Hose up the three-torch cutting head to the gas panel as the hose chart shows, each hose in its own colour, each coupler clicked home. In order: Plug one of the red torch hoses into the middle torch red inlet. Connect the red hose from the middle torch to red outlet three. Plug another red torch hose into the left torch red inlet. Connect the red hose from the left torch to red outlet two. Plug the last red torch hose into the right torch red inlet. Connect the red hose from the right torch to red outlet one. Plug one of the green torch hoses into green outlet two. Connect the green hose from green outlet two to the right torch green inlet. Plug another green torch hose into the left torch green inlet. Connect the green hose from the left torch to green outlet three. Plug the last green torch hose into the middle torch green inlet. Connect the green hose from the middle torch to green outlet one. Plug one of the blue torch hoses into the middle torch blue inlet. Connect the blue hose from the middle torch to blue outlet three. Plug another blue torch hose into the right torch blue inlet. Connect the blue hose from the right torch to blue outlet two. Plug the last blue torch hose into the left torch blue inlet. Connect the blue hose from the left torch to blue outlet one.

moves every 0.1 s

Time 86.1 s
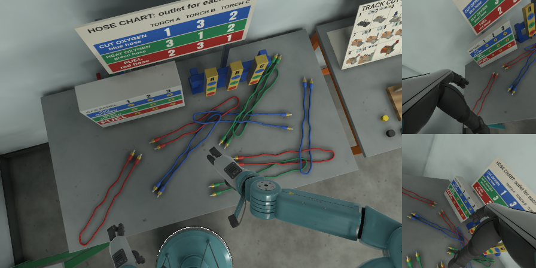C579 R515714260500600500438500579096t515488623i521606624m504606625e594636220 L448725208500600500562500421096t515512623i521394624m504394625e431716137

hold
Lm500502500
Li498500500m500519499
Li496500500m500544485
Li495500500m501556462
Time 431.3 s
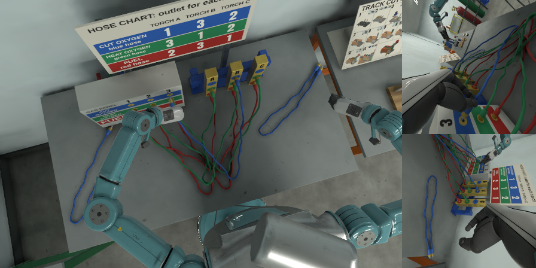C579 R622751328514577563402500522010t515529624i515565625m506543575e682724239 L474764318496593537402503483000t516461625i516444627m506455563e431718232

L500499503489503497500e513496518
L501499502493502498500
hold
hold
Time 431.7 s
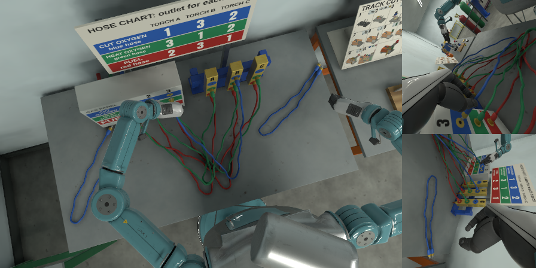C579 R622751328514577563402500522010t515529624i515565625m506543575e682724239 L474764318500597526401504486000t516460625i516444627m506455563e435717237

hold
hold
hold
L499500500
hold
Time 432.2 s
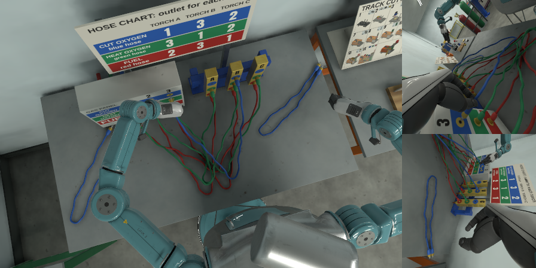C579 R622751328514577563402500522010t515529624i515565625m506543575e682724239 L474764318500597526401504486000t516460625i516444627m506455563e435717237

L499500500
hold
hold
L500501502
L499501503
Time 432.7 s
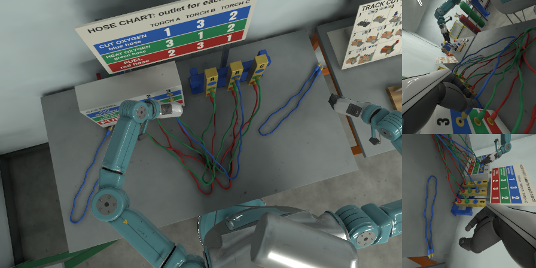C579 R622751328514577563402500522010t515529624i515565625m506543575e682724239 L474764319500597526401504485000t516460625i516444627m506455563e435717237

L499500504
L498499505
L498499506
L499500506
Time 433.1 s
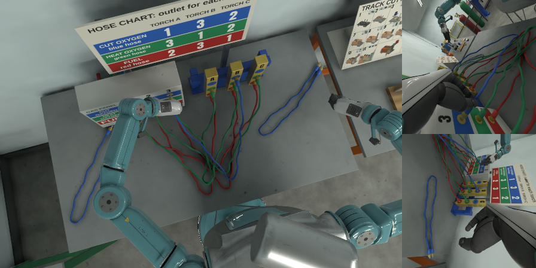C579 R622751328514577563402500522010t515529624i515565625m506543575e682724239 L473764321500597526401504486000t516460625i516444627m506455563e436718239

hold
hold
hold
L498499503497502500500
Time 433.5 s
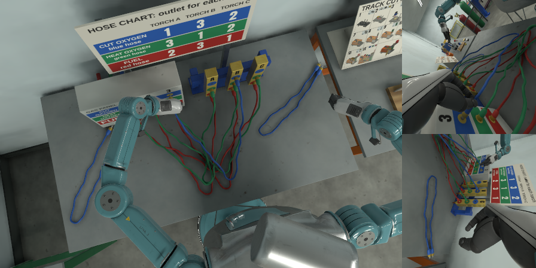C579 R622751328514577563402500522010t515529624i515565625m506543575e682724239 L473764321500597526401504486000t516460625i516444627m506455563e437718239

L497497506495503499500
L497497508496502499500
L497498509
L496499511500500500500
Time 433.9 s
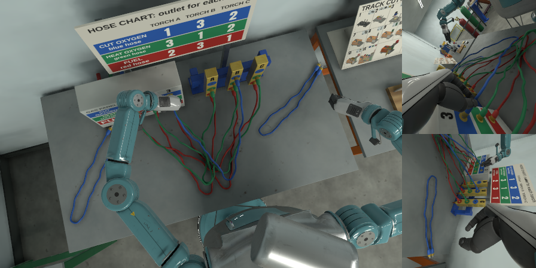C579 R622751328514577563402500522010t515529624i515565625m506543575e682724239 L473763323502598520401504489000t516460625i516444627m506455563e442718244

L495499513
L495500513
L497501509
L498500500t502469485i506535482
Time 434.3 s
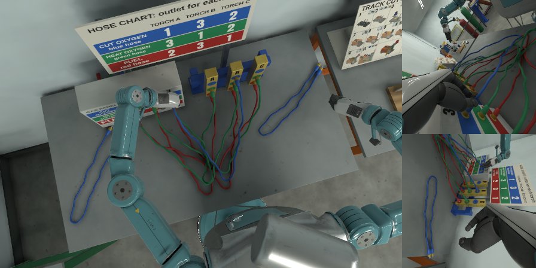C579 R622751328514577563402500522010t515529624i515565625m506543575e682724239 L472763325502598519401504489000t517460625i517444627m506455563e445718247

L500500494t502471487i506532485
L500501495t502471486i506533484m500500501
Lt502470486i506534483
Lt503469485i507535482
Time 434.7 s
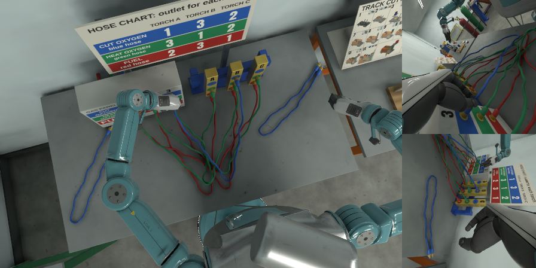C579 R622751328514577563402500522010t515529624i515565625m506543575e682724240 L472763324502598521401504488000t516460625i516444627m506455563e441718244

L499500499t503468484i507536481
Lt503467484m500500499
L500500498
L501500498i507537481
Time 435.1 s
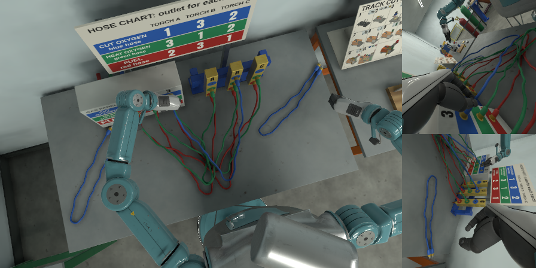C579 R622751328514577563402500522010t515529624i515565625m506543575e682724239 L472763323502598521401504488000t516460625i516444627m506455563e441718244

L501500498
hold
hold
L500500499t502471486i506533484m500500501
L500499500t501486493i503516493m500501505
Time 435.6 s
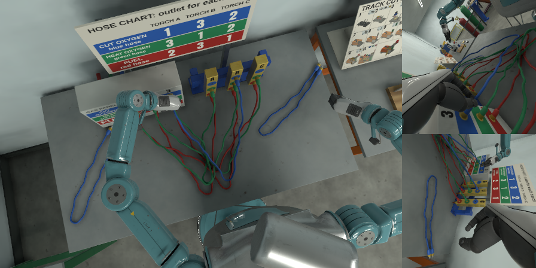C579 R622751328514577563402500522010t515529624i515565625m506543575e682724239 L472763323502598521401504488000t516460625i516444627m506455563e441718244

L500499500t499504498i500498498m500499507
L500499500t499510500i499489500m500501509
Lt499512500i499490498m500501507
Li499492499
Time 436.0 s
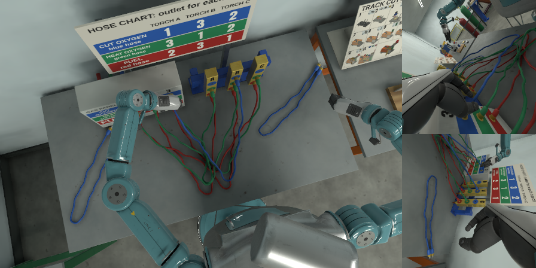C579 R622751328514577563402500522010t515529624i515565625m506543575e682724239 L472763323502598521401504488009t515470624i515435626m506456573e441718244

Lt500504500i500499499
Lt500500501m500500501
Lt500499500
L500497499
L500492498
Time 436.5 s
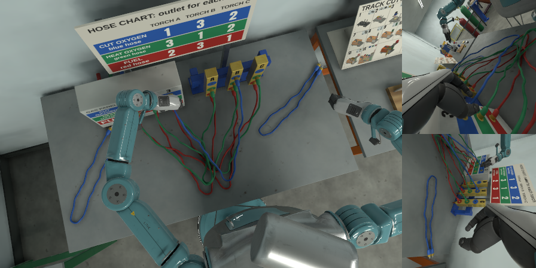C579 R622751328514577563402500522010t515529624i515565625m506543575e682724239 L472763323502598521401504488011t515471625i516435625m506456574e441718244

L496484493501499500500e491489490
L490476483503496500500
L479475471506492501500
L469482459509488503500
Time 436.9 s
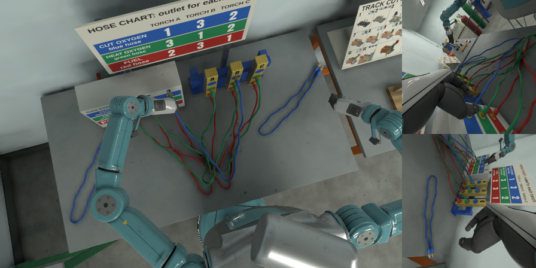C579 R622751328514577563402500522010t515529624i515565625m506543575e682724239 L468754317499597525402504483010t515471624i516435625m506456574e433713234

L463490453510485504500
L462494453510484504500e469499427
L462497454510485504500e478501427
L461498456510485505500
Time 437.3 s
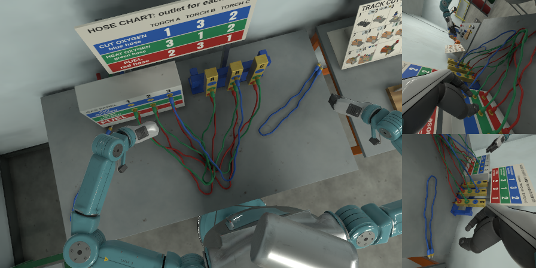C579 R622751328514577563402500522010t515529624i515565625m506543575e682724239 L453751300488592537407502464010t515471624i516435625m506456574e419713204

L460499456510484506500
L460499455510484507500
L465500458509485507500
L472502467508485507500
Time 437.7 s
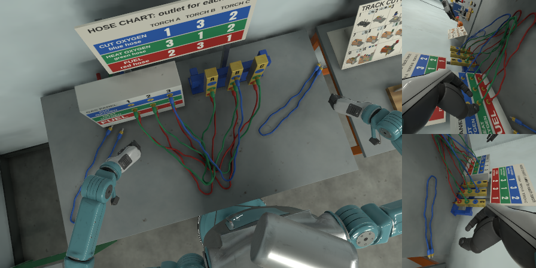C579 R622751328514577563402500522010t515529624i515565625m506543575e682724239 L434750280468583546419501441010t515471624i516435625m506456574e419717176

L480504478506488507500
L487503487504492505500
L493501493502495503500
hold
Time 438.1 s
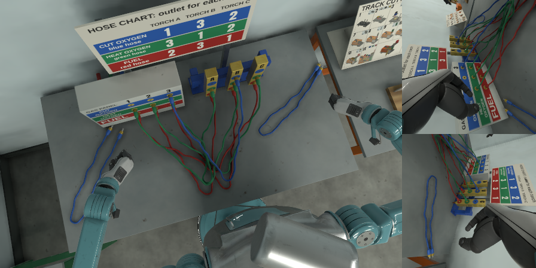C579 R622751328514577563402500522010t515529624i515565625m506543575e682724239 L428751273456577547428500431010t515471624i516435625m506456574e421718165

hold
hold
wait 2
R499500500
hold
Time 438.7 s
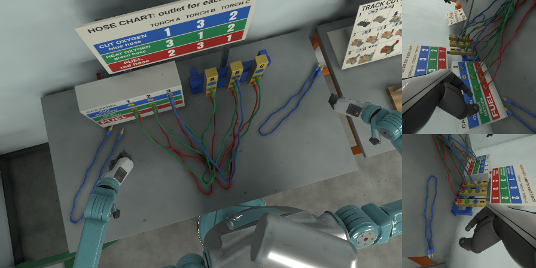C579 R622751328514577563402500522010t515529624i515565625m506543575e682724240 L428751273455576546428500431010t515471624i516435625m506456574e421718165

hold
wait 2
R501500502
R504500505501501499500
R506500508501502498500
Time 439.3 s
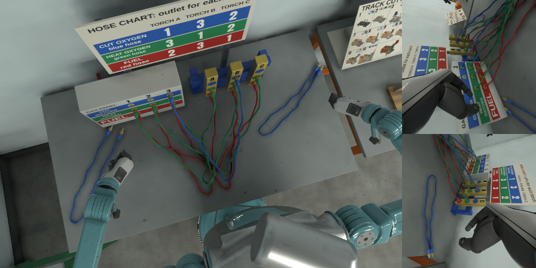C579 R622751329514576563402500522010t515529624i515565625m506543575e682724240 L428751273455576546428500431010t515471624i516435625m506456574e421718165

R507499512502503497500
R508498516502504496500e499489509
R509499519503504495500e499488510
R508499521503504495500e497489513
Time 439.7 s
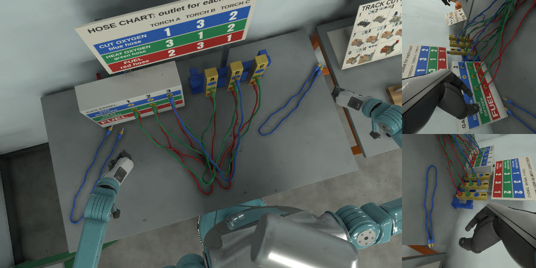C579 R626750335522573564404505527010t515529624i515565625m506543575e681720243 L428751273455576546428500431010t515471624i516435625m506456574e421718165

R507500524504504495500
R505500526504504496500
R502502528504503497500
R499504528504503497500e491495520
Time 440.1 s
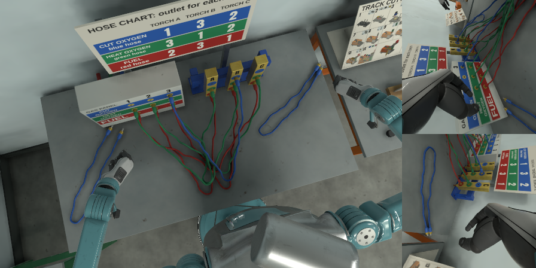C579 R628751346529569567406508533010t515529624i515565625m506543575e679716250 L428751273455576546428500431010t515471624i516435625m506456574e421718165

R496507529505503498500
R493511529504502499500
R492514527504502500500
R492519525503502501500
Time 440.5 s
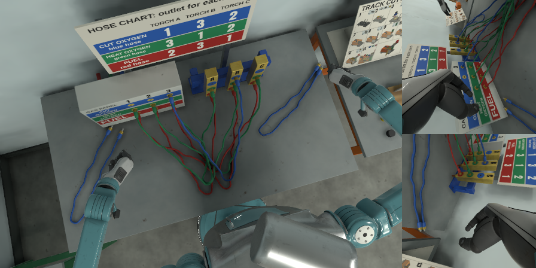C579 R626755358533564569407508536010t515529624i515565625m506543575e674714260 L428751273455576546428500431010t515471624i516435625m506456574e421719165

R492524523502502503500
R493528520502503504500e489548513 Le499500500
R494530516501504504500e490558509
R501538515500506505500e490560505
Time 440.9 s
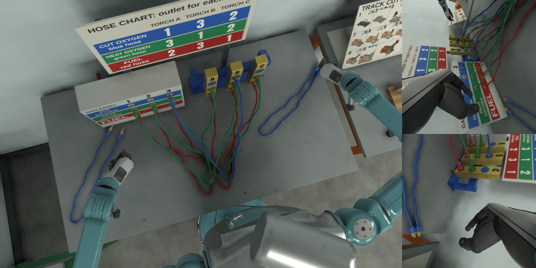C579 R621762366532564570407505538010t515529624i515565625m506543575e670720267 L428751273455577546428500431010t515471624i516435625m506456574e421718165

R507548515499508507500e488557504
R511556512498509507500e489553500
R511550507498508506500e491540497
R508537501499506504500e494526496
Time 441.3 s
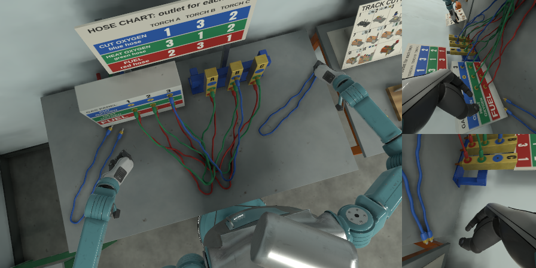C579 R623781370533568566411498546010t515529624i515565625m506543575e666738268 L428751273455577546428500431010t515471624i516435625m506456574e421718165

R505525499499505503500e495518497
R505523499499504502500e496515497
R505518500499503502500e497511497
R503512499e498507498
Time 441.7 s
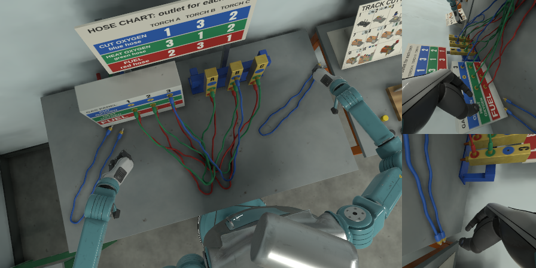C579 R626790370534570563414496552010t515529624i515565625m506543575e664745266 L428751273455577546428500431010t515471624i516435625m506456574e421718165

R502506499
R500502499
hold
hold
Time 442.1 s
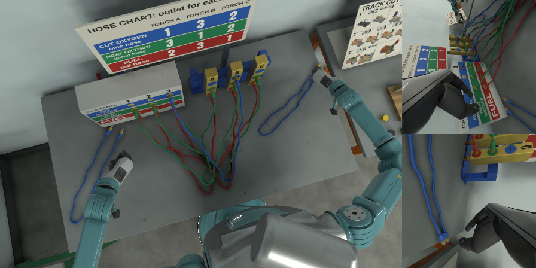C579 R626792370534570562415496552010t515529624i515565625m506543575e664745266 L428751273455576546428500431010t515471624i516435625m506456574e421718165

hold
R502505500
R503512501500501500500
R504521502
R505526502
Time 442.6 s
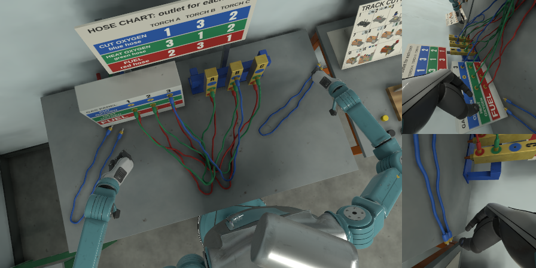C579 R627796370535570562415495553010t515529624i515565625m506543575e663747266 L428751273455576546428500431010t515471624i516435625m506456574e421718165

R506528502
R506528503
R504525502
R501520501
